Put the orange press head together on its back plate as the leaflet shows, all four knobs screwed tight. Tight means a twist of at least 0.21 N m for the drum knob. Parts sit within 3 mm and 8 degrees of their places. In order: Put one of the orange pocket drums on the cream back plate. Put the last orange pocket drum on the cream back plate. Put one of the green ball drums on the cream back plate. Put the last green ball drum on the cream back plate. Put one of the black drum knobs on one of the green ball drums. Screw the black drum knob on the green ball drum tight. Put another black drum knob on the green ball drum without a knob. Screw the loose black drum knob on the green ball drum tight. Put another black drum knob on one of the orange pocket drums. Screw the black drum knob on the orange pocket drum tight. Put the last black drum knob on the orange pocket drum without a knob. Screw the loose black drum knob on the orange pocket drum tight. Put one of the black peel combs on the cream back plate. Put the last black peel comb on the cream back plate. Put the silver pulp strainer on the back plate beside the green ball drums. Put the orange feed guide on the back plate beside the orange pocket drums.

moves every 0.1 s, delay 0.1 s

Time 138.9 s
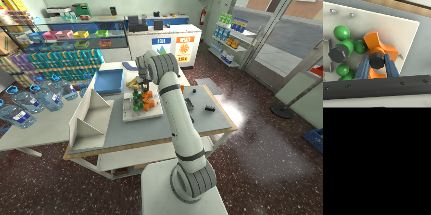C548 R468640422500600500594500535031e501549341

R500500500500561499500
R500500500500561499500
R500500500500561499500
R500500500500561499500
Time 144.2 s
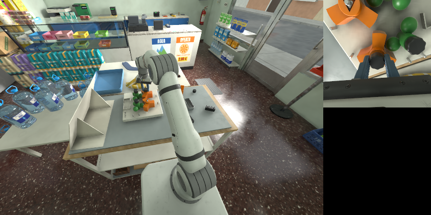C548 R468640422501600501401501515031e501549341

R500500500500532500500
R500500500500552500500
R500500500500560500500
R500500500500561500500
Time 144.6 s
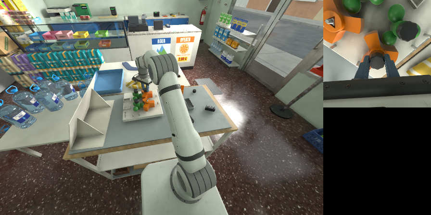C548 R468640422501600500422500563031e501549341

R500500500501561500500
R500500500501561500500
R500500500501561500500
R500500500501561500500
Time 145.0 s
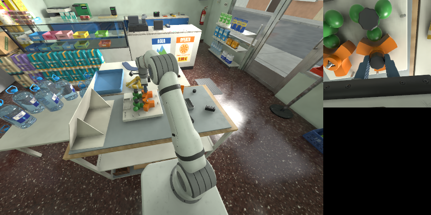C548 R468640422500600500500500600031e501549341

R500500500501560499500
R500500500501560499500
R500500500501561499500
R500500500501561499500
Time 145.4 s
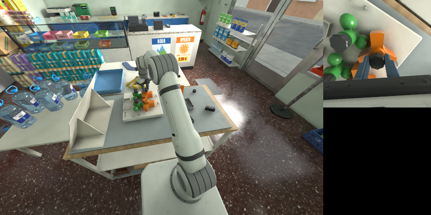C548 R468640422500600500577500563031e501549341

R500500500501561499500
R500500500500561499500
R500500500500561499500
R500500500500561499500
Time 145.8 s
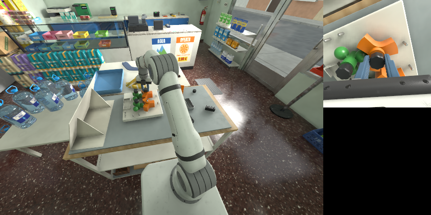C548 R468640422500600500598500480031e501549341

R500500500500561499500
R500500500500561499500
R500500500500561499500
R500500500500561500500
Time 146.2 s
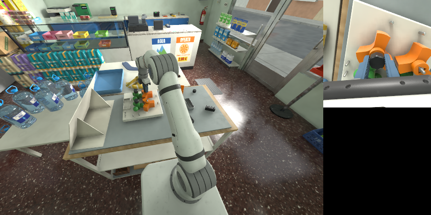C548 R468640422500600501546501411031e501549341

R500500500500561500500
R500500500500555500500
R500500500500541500500
R500500500500526500500
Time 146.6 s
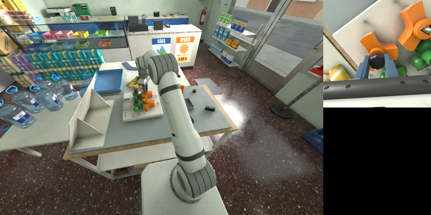C548 R468640422500600501466501406031e501549341

R500500500500512500500
hold
hold
R500500500500500500515
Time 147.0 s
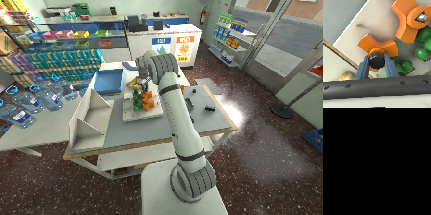C548 R468640422500600501451501413031e501549341

R500500500500500500510
hold
hold
R500500500500498500500
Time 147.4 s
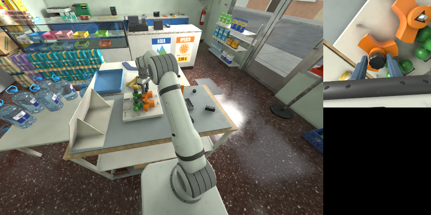C548 R468640422500600501451501413041e501549341

R500500500500480500500
R500500500500457500500
R500499499500443500500
R500499499500439500500
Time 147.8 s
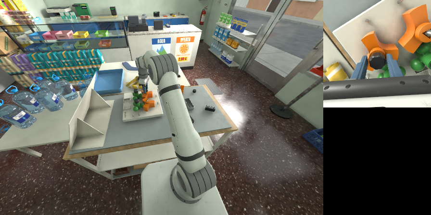C548 R468640422501600501490501401041e501550341

R500500500499439500500
R501500500499439500500
R501500500500439500500
R500499500500439500500
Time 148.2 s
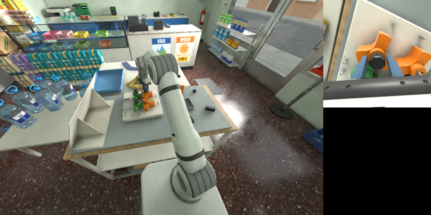C548 R469640422501600500571500430041e501550341

R500499500500439500500
R500500500499439500500
R500500499499439500500
R500500499500440500500
